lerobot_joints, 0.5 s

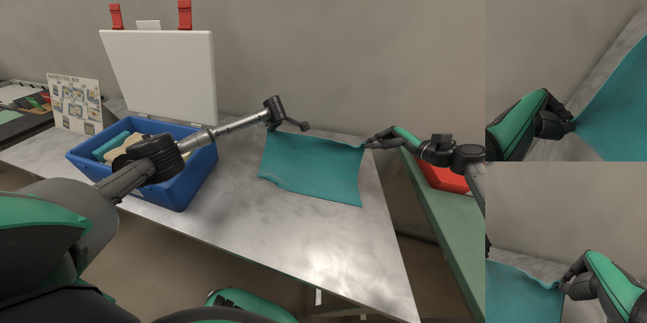R joints 52 27 -18 50 92 -51 -25, 705 -228 951, 19 71 -68, 93 10 36, 0, tips 15 39 125, 17 52 126, 7 45 63, -10 43 56, -22 42 51. L joints 71 22 -66 71 18 -65 41, 707 121 950, 28 27 -92, -96 13 -25, 0, tips 17 -36 126, 22 -50 125, 4 -49 125, -12 -47 122, -28 -49 109. Torso joints 276. Base. Head 20 40. Camera 119 29 1333, 66 26 -70, 34 -94 -3
{"right_j1.pos": 52.3, "right_j2.pos": 26.9, "right_j3.pos": -17.7, "right_j4.pos": 50.2, "right_j5.pos": 92.4, "right_j6.pos": -51.1, "right_j7.pos": -24.6, "right_grip.pos": 0, "right_thumb_x.pos": 14.6, "right_thumb_y.pos": 39.0, "right_thumb_z.pos": 125.2, "right_index_x.pos": 16.5, "right_index_y.pos": 51.6, "right_index_z.pos": 125.7, "right_middle_x.pos": 6.6, "right_middle_y.pos": 44.8, "right_middle_z.pos": 63.1, "right_ring_x.pos": -10.0, "right_ring_y.pos": 43.0, "right_ring_z.pos": 55.7, "right_little_x.pos": -21.9, "right_little_y.pos": 41.7, "right_little_z.pos": 50.8, "left_j1.pos": 70.9, "left_j2.pos": 21.6, "left_j3.pos": -66.2, "left_j4.pos": 71.2, "left_j5.pos": 18.0, "left_j6.pos": -64.7, "left_j7.pos": 40.8, "left_grip.pos": 0, "left_thumb_x.pos": 17.5, "left_thumb_y.pos": -36.0, "left_thumb_z.pos": 125.9, "left_index_x.pos": 22.4, "left_index_y.pos": -49.6, "left_index_z.pos": 125.4, "left_middle_x.pos": 3.6, "left_middle_y.pos": -48.7, "left_middle_z.pos": 125.5, "left_ring_x.pos": -12.4, "left_ring_y.pos": -46.6, "left_ring_z.pos": 122.0, "left_little_x.pos": -28.0, "left_little_y.pos": -49.4, "left_little_z.pos": 109.4, "t1.pos": 276.3, "forward.pos": 0.0, "left.pos": 0.0, "turn_left.pos": 0.0, "pan.pos": 20.1, "tilt.pos": 39.9}

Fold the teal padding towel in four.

{"right_j1.pos": 54.9, "right_j2.pos": 24.3, "right_j3.pos": -17.3, "right_j4.pos": 45.3, "right_j5.pos": 91.8, "right_j6.pos": -48.2, "right_j7.pos": -29.0, "right_grip.pos": 0, "right_thumb_x.pos": 17.9, "right_thumb_y.pos": 65.7, "right_thumb_z.pos": 114.3, "right_index_x.pos": 21.5, "right_index_y.pos": 27.8, "right_index_z.pos": 114.7, "right_middle_x.pos": 6.6, "right_middle_y.pos": 44.6, "right_middle_z.pos": 63.2, "right_ring_x.pos": -10.1, "right_ring_y.pos": 43.2, "right_ring_z.pos": 55.6, "right_little_x.pos": -21.6, "right_little_y.pos": 41.7, "right_little_z.pos": 50.8, "left_j1.pos": 71.4, "left_j2.pos": 18.3, "left_j3.pos": -65.5, "left_j4.pos": 62.5, "left_j5.pos": 15.4, "left_j6.pos": -56.1, "left_j7.pos": 41.5, "left_grip.pos": 0, "left_thumb_x.pos": 17.4, "left_thumb_y.pos": -64.3, "left_thumb_z.pos": 114.6, "left_index_x.pos": 19.6, "left_index_y.pos": -36.7, "left_index_z.pos": 120.2, "left_middle_x.pos": 4.6, "left_middle_y.pos": -42.6, "left_middle_z.pos": 122.0, "left_ring_x.pos": -12.4, "left_ring_y.pos": -47.4, "left_ring_z.pos": 122.0, "left_little_x.pos": -27.9, "left_little_y.pos": -50.2, "left_little_z.pos": 109.4, "t1.pos": 276.3, "forward.pos": 0.0, "left.pos": -0.2, "turn_left.pos": 0.0, "pan.pos": 20.1, "tilt.pos": 39.9}
